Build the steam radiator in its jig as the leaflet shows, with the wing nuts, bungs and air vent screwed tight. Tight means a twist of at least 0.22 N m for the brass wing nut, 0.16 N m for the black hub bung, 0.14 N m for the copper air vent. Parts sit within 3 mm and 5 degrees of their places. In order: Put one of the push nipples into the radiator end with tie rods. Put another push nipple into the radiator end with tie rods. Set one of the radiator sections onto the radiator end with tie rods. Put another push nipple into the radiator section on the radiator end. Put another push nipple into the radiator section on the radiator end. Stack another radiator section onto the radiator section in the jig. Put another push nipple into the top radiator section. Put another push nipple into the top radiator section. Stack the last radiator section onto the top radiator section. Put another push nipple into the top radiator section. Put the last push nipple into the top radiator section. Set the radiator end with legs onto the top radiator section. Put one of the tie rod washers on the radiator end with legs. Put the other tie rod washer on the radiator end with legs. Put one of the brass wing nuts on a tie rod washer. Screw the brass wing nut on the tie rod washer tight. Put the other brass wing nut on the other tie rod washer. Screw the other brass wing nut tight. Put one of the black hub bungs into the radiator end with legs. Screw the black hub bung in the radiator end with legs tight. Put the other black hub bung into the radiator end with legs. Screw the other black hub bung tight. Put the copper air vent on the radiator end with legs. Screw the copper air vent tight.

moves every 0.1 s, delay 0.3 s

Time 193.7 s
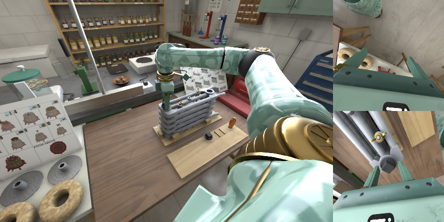C540 R500594377500600500529500404051e567536350 L392576199500600500431500428110e404549134 E454540

R500500500501443501500
R501500500500443500500
R501500500500443500500
R500500500500443501500
R500499499500444501500
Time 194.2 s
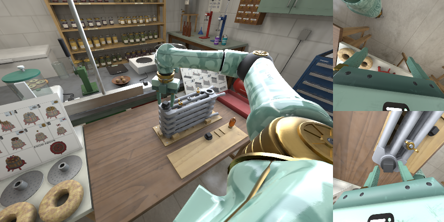C540 R500595377500600500598500479051e567539350 L392576199500600500431500428110e404549134 E454540

R501499500501443500500
R501500500501451500460e500501500
R500500500500473500460
R500499500500493500467
hold
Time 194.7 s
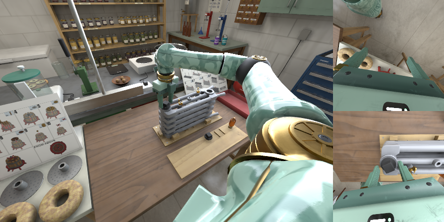C540 R500595377500600500566500575048e567542350 L392576199500600500431500428110e404549134 E454540

R500500499500510500500
R500500499500532500500
R500500499500551500500
R500500500500559500500
R500500500500559500500
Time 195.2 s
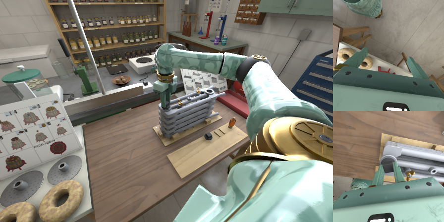C540 R500595377500600500564500577025e567542350 L392576199500600500431500428110e404549134 E454540

R501500500500559500500
R501500500500560500500
R501500500500560500500e500492500
R501500500499559500500
R501500500499560500500
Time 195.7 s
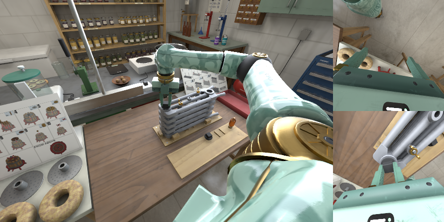C540 R500595377500600500598500478025e567540350 L392576199500600500431500428110e404549134 E454540

R501500500500560500500
R501500500499559500500
R501500500499559500500
R501500500499560500500e499492500
R501500499499559500500
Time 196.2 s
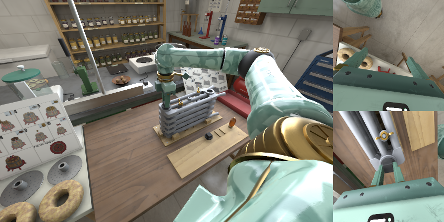C540 R500595377500600501524500403025e567537350 L392575199500600500431500428110e404549134 E454540

R501500499499559500500
R501500499499560500500
R501500499499560500500
R501500499499560500500
R501500499499559500500
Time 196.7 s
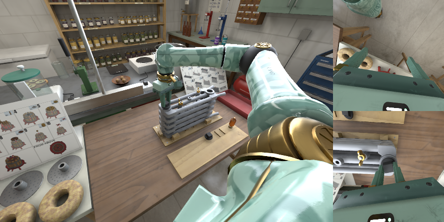C540 R500595377500600501423501436025e567533350 L392575199500600500431500428110e404549134 E454540

R501500499499559500500e499492500
R501500499499559500500
R501500499499551500500
R501500499499528500500
hold
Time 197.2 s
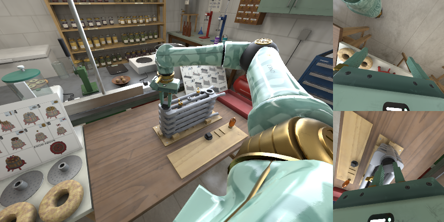C540 R500595377500600500409500541025e566531350 L392576199500600500431500428110e404549134 E454540

hold
R500500499499500500526
hold
hold
hold
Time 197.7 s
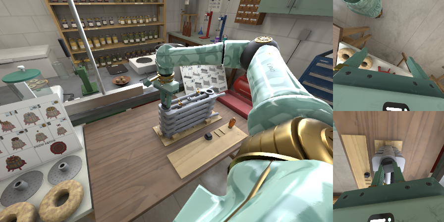C540 R500595377500600500429500570025e566530350 L392576199500600500431500428110e404549134 E454540

R500499500500498500500
R501499500500480501500
R501499500500458501500
R500500500500447500500
R500500500500444500500e500503501
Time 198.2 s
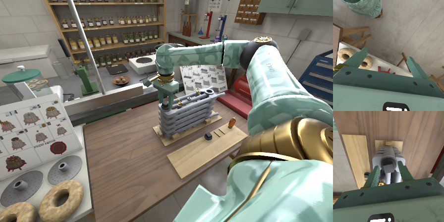C540 R500595377500600500425500567051e566530350 L392576199500600500431500428110e404549134 E454540

R500499500500442501500
R500499499500443501500
R501500499501443500500
R501500500501443500500
R500500500500443500500
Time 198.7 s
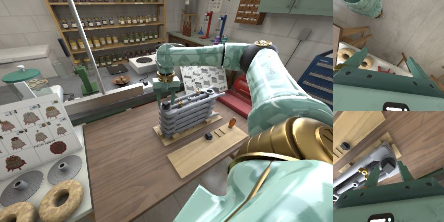C540 R500595377500600499404500473051e567532350 L392576199500600500431500428110e404549134 E454540

R500500500500443500500e498502501
R500499500500443500500
R500499499500443501500
R500500499500443501500
R500500500501443500500
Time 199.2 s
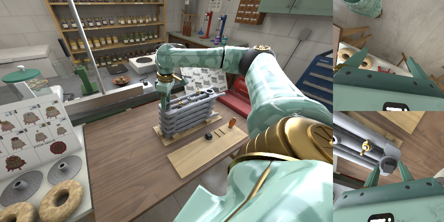C540 R500595377500600500478500402051e567535350 L392576199500600500431500428110e404549134 E454540

R500500500501443500500
R500499500500443500500
R501499500500443500500e500501500
R500500500500443501500
R500500499500443501500
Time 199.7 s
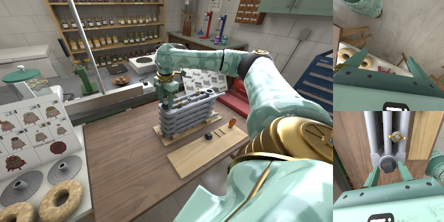C540 R500595377500600500575500434051e567538350 L392576199500600500431500428110e404549134 E454540

R501500499500443500500
R501499500501443500500
R500500500500445501460
R500500500500462501460
R500500500500484500470
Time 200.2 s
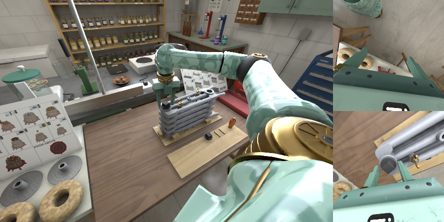C540 R500595377500600500594500535051e567540350 L392576199500600500431500428110e404549134 E454540

hold
R500499499500502500500
R500500499500520500500
R500500500500542500500
R500500500500554500500e500493500
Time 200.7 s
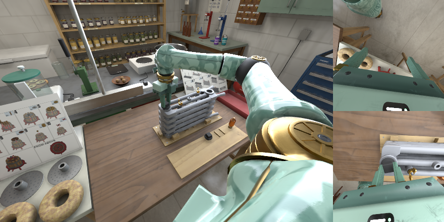C540 R500595377500600500570500571025e567542350 L392576199500600500431500428110e404549134 E454540

R500500500500557500500
R501500500500558500500
R501500500500557500500
R501500500500557500500
R501500500500557500500
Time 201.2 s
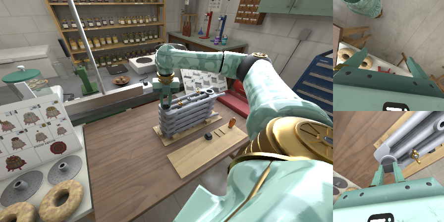C540 R500595377500600500600500496025e567540350 L392576199500600500431500428110e404549134 E454540

R501500500499558500500e500493500
R501500500499557500500
R501500500499558499500
R501500500499557499500
R501500499499557499500
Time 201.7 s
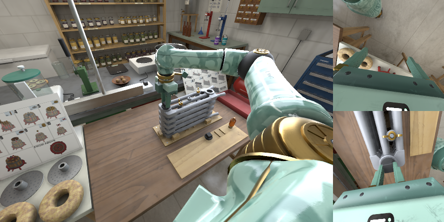C540 R500595377500600500544500410025e567537350 L392576199500600500431500428110e404549134 E454540

R501500499499557499500
R501500499499557500500e499492500
R501500499499557500500
R501500499499557500500
R501500499499557500500
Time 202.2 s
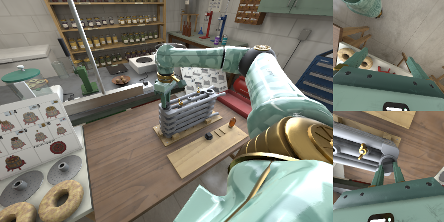C540 R500595377500600501442500419025e567535350 L392575199500600500431500428110e404549134 E454540

R501500499499557500500
R501500499499558500500
R501500499499558500500e497492498
R500500499499555500500
R500500499499537500500
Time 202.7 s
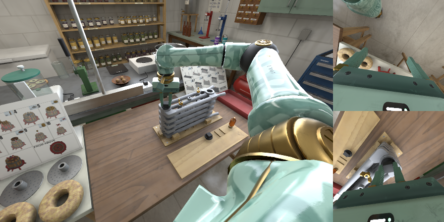C540 R500595377500600501401500512025e567532350 L392575199500600500431500428110e404549134 E454540

R500500499499515501500
hold
hold
R500500499499500500526
hold
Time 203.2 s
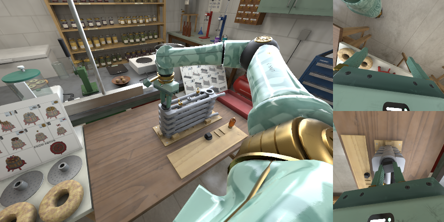C540 R500596377500600501429500571025e566529350 L392576199500600500431500428110e404549134 E454540

hold
hold
R501499500500491501500
R501499500500469501500
R500500500500451500500
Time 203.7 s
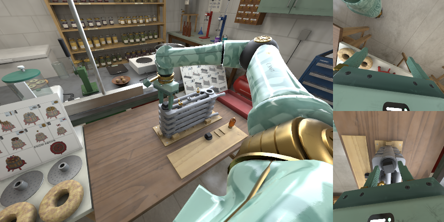C540 R500596377501600500429500571051e566529350 L392576199500600500431500428110e404549134 E454540

R500500500500444500500
R500499500500443500500
R500499499500443501500
R501500499500443501500e502503500
R501500500500443500500
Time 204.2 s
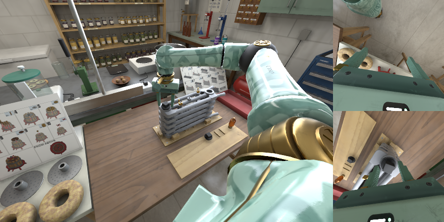C540 R500596377500600500400500506051e566532350 L392576199500600500431500428110e404549134 E454540

R500499500501443500500
R500500500500443500500
R500500500500443500500
R500500500500443500500
R500499499501443501500
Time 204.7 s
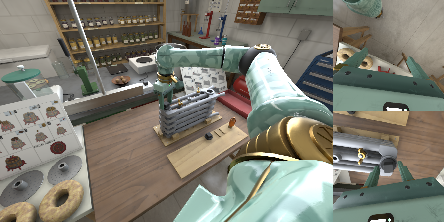C540 R500595377500600500447500415051e567534350 L392576199500600500431500428110e404549134 E454540

R500499499500443501500e501502500
R501500500500443500500
R500500500501443500500
R500500500501443500500
R501499500500443500500
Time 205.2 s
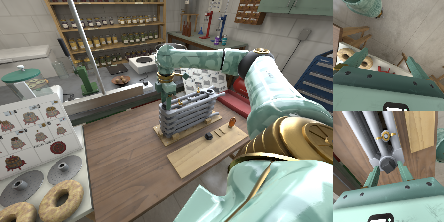C540 R500595377500600500549500413051e567537350 L392575199500600500431500428110e404549134 E454540

R501499500500443500500
R500500499500443501500e500502500
R500500499500443501500
R500500500500443501500
R501500500500451500460
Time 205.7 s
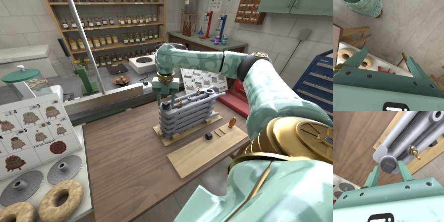C540 R500595377500600500600500502051e567540350 L392575199500600500431500428110e404549134 E454540

R500500500500474500460
R500500500501493500460
R500500499500499500490
R500500499500509500490
R500500499500532500490
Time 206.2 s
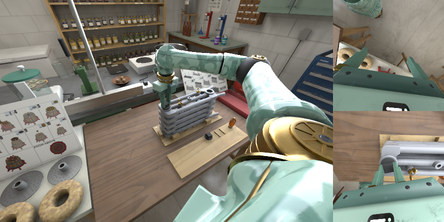C540 R500596377500600500571500571025e567542350 L392576199500600500431500428110e404549134 E454540

R500500499500552500500
R500500500500559500500
R500500500500559500500e500492500
R501500500500559500500
R501500500500559500500
